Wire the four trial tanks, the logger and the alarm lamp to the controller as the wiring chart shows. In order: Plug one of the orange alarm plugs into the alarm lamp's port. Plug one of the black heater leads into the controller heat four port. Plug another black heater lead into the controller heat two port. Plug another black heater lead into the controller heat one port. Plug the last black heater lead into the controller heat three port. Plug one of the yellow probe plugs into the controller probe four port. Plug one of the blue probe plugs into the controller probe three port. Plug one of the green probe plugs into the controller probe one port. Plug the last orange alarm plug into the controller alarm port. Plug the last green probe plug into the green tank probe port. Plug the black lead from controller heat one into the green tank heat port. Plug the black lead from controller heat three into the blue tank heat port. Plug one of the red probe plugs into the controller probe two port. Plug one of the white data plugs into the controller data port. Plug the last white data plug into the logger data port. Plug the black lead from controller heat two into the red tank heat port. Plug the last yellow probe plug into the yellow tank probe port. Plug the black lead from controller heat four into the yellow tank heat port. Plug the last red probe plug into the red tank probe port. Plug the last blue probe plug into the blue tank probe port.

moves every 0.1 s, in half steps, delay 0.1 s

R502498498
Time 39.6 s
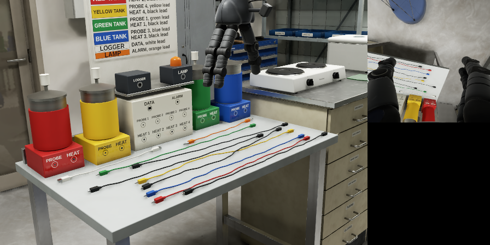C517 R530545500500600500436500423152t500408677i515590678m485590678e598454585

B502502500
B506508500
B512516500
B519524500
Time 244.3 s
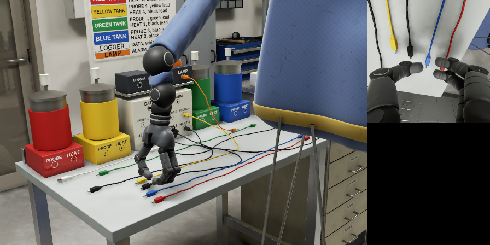C517 R474633546486599491574505433022t500477659i515522660m485521660e531491635

hold
R502498498500500500500
hold
hold
R498502498
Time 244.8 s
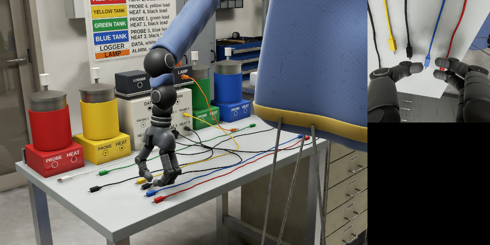C517 R475634546485598490575505434022t500477659i515522660m485521660e531492635

R498506498
R498512500
R496516500
R496518498
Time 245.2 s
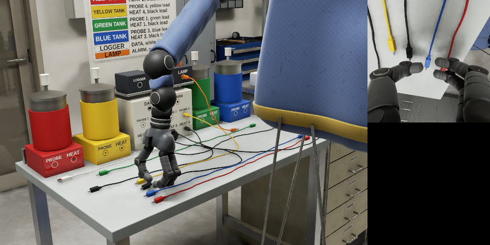C517 R474636547485598490575505434022t500477659i515522660m485521660e531493635

R498516496
R500514496
R500512496
R500508498
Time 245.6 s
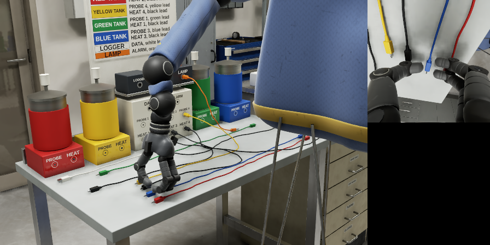C517 R474640547485598490575505434022t500477659i515522660m485521660e531496635

R502506500
R502504498
hold
hold
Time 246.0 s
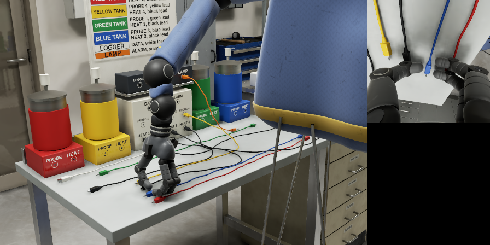C517 R474642547485598490575505434022t500477659i515522660m485521660e531498635

R500498498
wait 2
Rt500506500i500496500m500496500
Ri500495500m500495500
Rt500506500i500495500m500495500
Rt500504500i500495500m500495500
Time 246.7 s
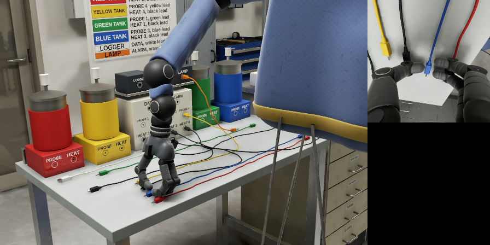C517 R474642547485598490575505434015t500481659i515519660m485519660e531498634

Ri500495500m500495500
Rt500503500i500495500m500495500
Rt500504500i500495500m500495500
Rt500499500i500498500m500500499
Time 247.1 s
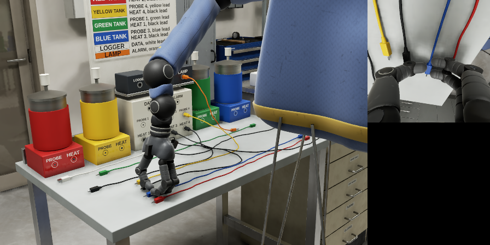C517 R474642547485598490575505434006t500485659i515514660m485513660e531498634

Rt500502497i500498498m500498498
Rt500504496i500496497m500495497
Rt500507496i500495497m500494497
hold
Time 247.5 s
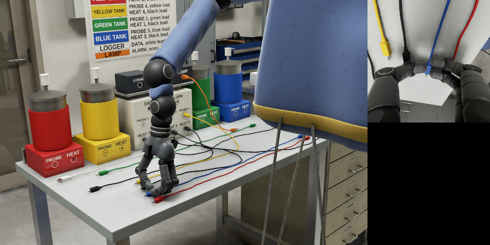C517 R474642547485598490575505434005t500485658i515513660m485513660e531498634

hold
R500496498i500494497m500493497
R500492496
R500484496
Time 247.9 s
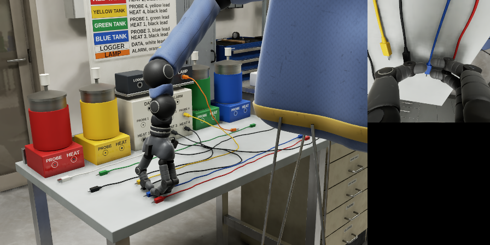C517 R474642547485598490575505434005t500485658i515512660m485513660e531498635

R502476498
R504466500500506500500e504474506
R506456504500512500500
R516444514500520500500t500507497m500491496
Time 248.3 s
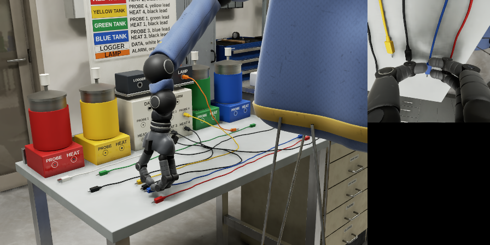C517 R474637547485598491574505432002t500486658i515508658m485514661e531494635

R529432527500526500500
R541424539500528500500
R547420549500528500500i500498500m500489494e565440543
R551426555500528500500
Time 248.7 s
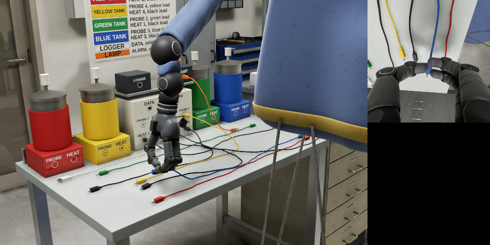C517 R479624553483598493561505421001t500487659i515507657m485514662e540485642

R551440555500528500500
R549458553500530500500
R545472551500532498500e569476531
R543478551500534498500
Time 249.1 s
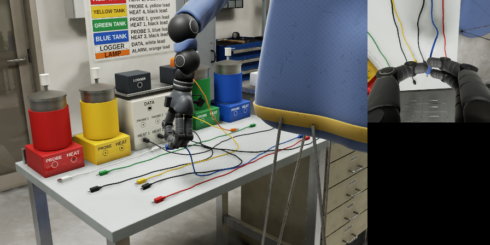C517 R490611565481598497542505409000t500487659i515505657m485514662e556476650

R543480551500532500500
R541482555500532500500e575488527
R543486555500534500500
R541488555500534500500
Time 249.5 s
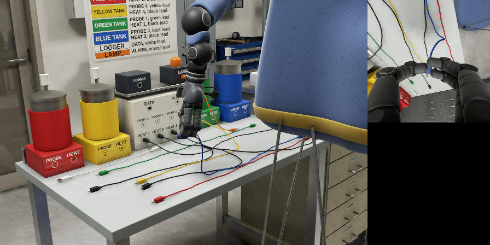C517 R500607578480598501518504402000t500487659i515505657m485514662e571472656

R539490557500534500500e576492520
R535490559500532500500t500506497m500488493
R533490559502532500500
R533490559502534500500
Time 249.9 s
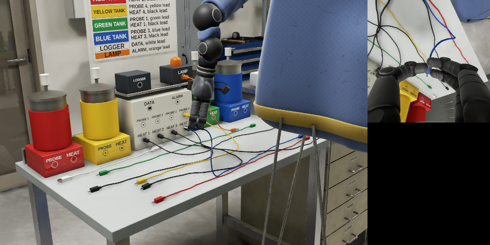C517 R508605591480598505493503400000t500487659i515505657m485514662e586470660

R531490559500534502500e570494511
R525494558500532502500
R519496558500532500500
R513498562500532500500
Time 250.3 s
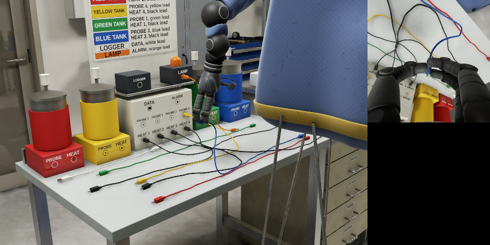C517 R515603604481598509468503405000t500487659i515505657m485514662e600469662

R505498568502530500500
R494504578502528500500e532502501
R482508586500526500500
R472512589500526500500
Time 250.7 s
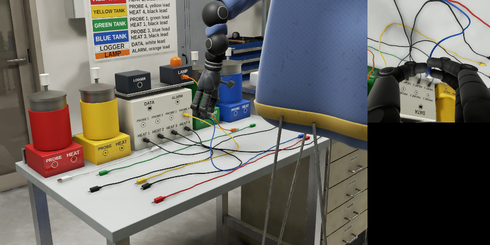C517 R516604620483598513448503415000t500487659i515505657m485514662e608469663

R468512583502526502500e496508500
R465516573502520502500
R463516565502514502500
R461522559502508500500e478516500
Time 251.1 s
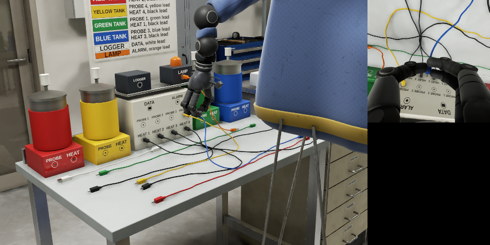C517 R509608639486598515433502426000t500487659i515505657m485514662e608471663

R463528553
R467530545
R469528541t500506497m500488492e480516498
R471518533
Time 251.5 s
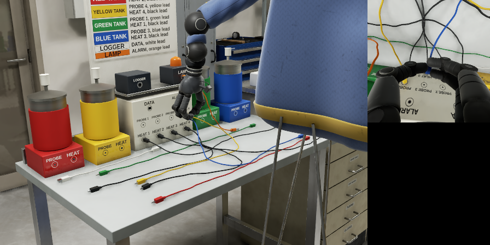C517 R502614651487598516430503428000t500487659i515505657m485514662e602474663

R475510527
R480504518
R486502514
R490500508500500502500
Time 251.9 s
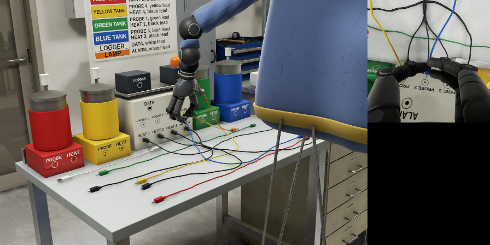C517 R496618658487598516431503428001t500486660i515505657m485513660e598476663

R494498506
hold
Rt500508495m500491496
hold
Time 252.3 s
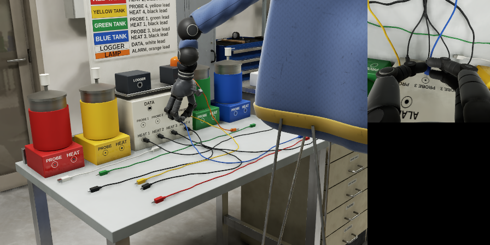C517 R494618660486598516431502428001t500485661i515505657m485512659e597477663

hold
R500498496e496498500
R506498488
R512496480500498500500
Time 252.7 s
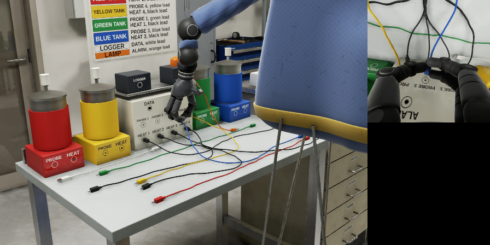C517 R494618660486598516431502428000t500485661i515505657m485511659e597476663

R515498468500494498500t500509494m500493498
R513494462500492498500
R505496452498484496500
R495500448498476494500e478496496
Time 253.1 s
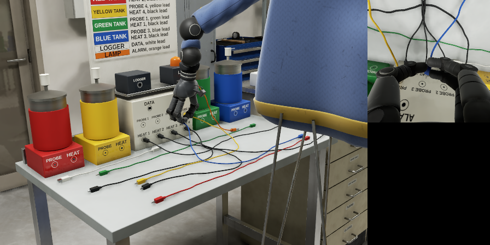C517 R497618654486598516433502426000t500486661i515505657m485512660e598476663

R483502440496470492500
R475506436496468492500
R465508435496468492500
R461510437496470492500e430504485
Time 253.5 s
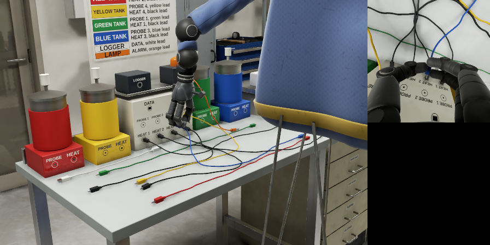C517 R494619642488599510450503413000t500486661i515505657m485513661e591475662

R461510437496468492500
R463512437496468492500
R467516437496472492500
R467518439498474494500e436510479
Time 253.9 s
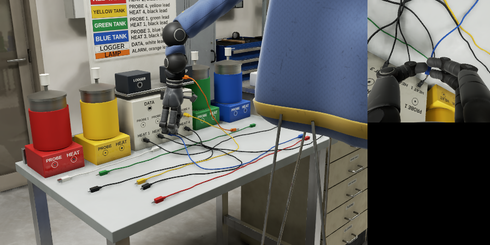C517 R486622629492600505472503404000t500486661i515505657m485513661e576476658

R469524439498476496500
R471532437496476494500
R473534441496476494500
R475534448498476496500e458552481
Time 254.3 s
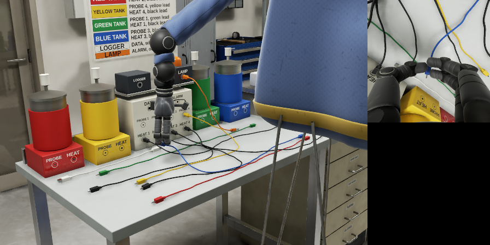C517 R479628615496600502491501400000t500486660i515505657m485513661e561479653

R481530466498482496500
R490528478498486496500
R492518488
R496518492500496500500
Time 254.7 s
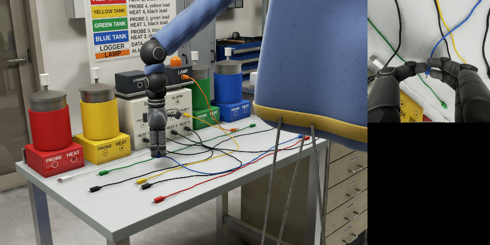C517 R474636608500600500505500400000t500486660i515505657m485513661e553487649

R494514496
R496510496
R498506496
hold
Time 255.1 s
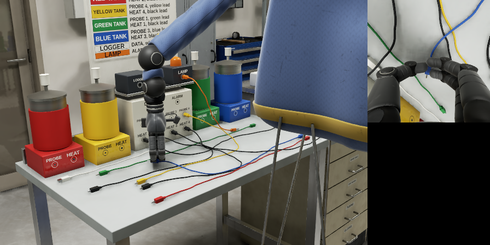C517 R473639607500600499507499400000t500486660i515505657m485513661e551490648

R500500498
hold
hold
hold
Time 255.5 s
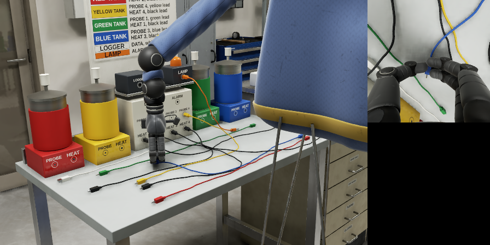C517 R473640607500600499507499400000t500486660i515505657m485513661e551490648

Rt500504497m500496498
Rt500500501m500499500
Rt500498500i500502500m500501500
Rt500497500i500503500m500503500
Rt500495499i500505500m500505500
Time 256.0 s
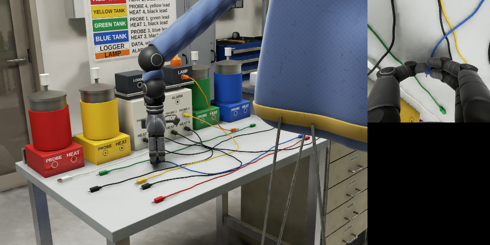C517 R473640607500600499507499400001t500486661i515505657m485513661e551490648

Rt500493499i500510501m500508500
Rt500492499i500513502m500507499
Rt500495499
Rt500498499i500507502
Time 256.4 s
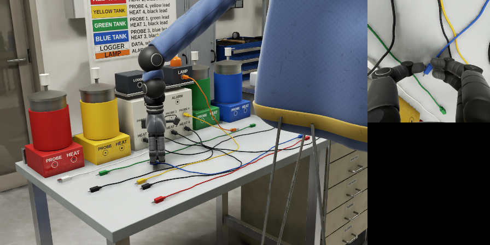C517 R473640607500600499507499400016t500478660i515515658m485520661e551490648

hold
hold
hold
R500496496
R500494496
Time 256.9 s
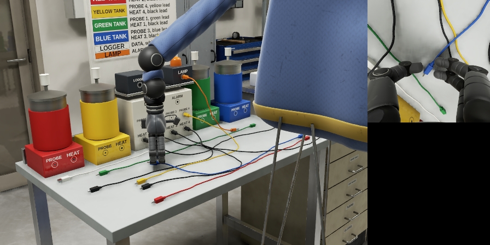C517 R473640607500600499507499400023t500476659i515521660m485522660e551490648

R500494498
R500494498
R502494498
hold
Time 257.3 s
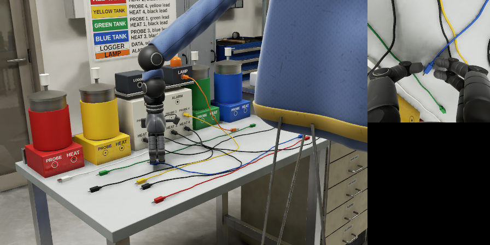C517 R473639607500600499507499400023t500476659i515521660m485522660e552490648

hold
hold
R498498496502504502500
R498498494502508504500
R498498494502512506500
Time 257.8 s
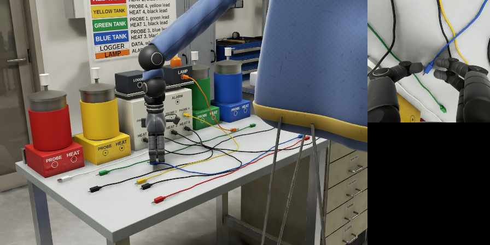C517 R473639607499600500505500400023t500476659i515521660m485522660e552490648

R498496494502516506500
R498498494502518508500
R498498494502520510500
R500500494502520510500
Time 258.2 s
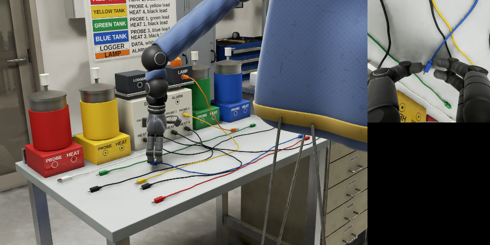C517 R472640606494600502493501400023t500476659i515521660m485522660e554492649

R500500494504520510500
R500502494504522510500
R500502494502520510500e512512504
R500504496502516508500
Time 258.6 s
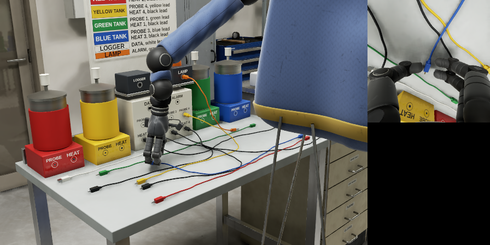C517 R472640605487599506477503403023t500476659i515521660m485522660e558495651

R500504498502512506500
R502506498
R500506498
R500504498
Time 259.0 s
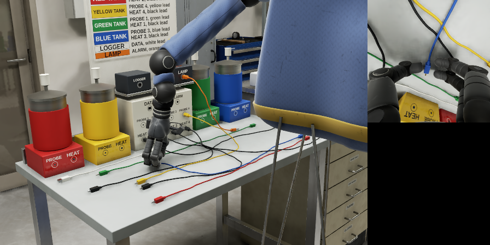C517 R472642605484599507470502405023t500476659i515521660m485522660e559496651

R500502498
hold
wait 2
Rt500507500i500495500m500495500
hold
